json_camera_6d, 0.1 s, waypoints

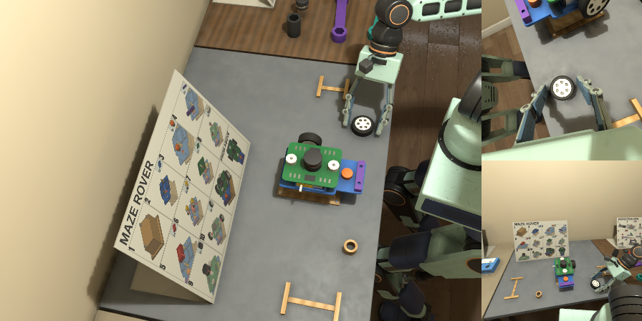R 309 -98 1340, -12 85 51, -92 -29 27, 71. Base. Camera 1140, -8 -52 -85
{"arm": {"position": [0.309, -0.098, 1.340], "rotation": [-0.373, 0.435, -0.820, -0.920, -0.288, 0.266], "gripper": 0.071}, "base": [0.000, 0.000, 0.000]}

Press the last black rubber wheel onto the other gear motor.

{"arm": {"position": [0.309, -0.098, 1.340], "rotation": [-0.389, 0.431, -0.814, -0.913, -0.299, 0.278], "gripper": 0.071}, "base": [0.001, 0.000, 0.000]}
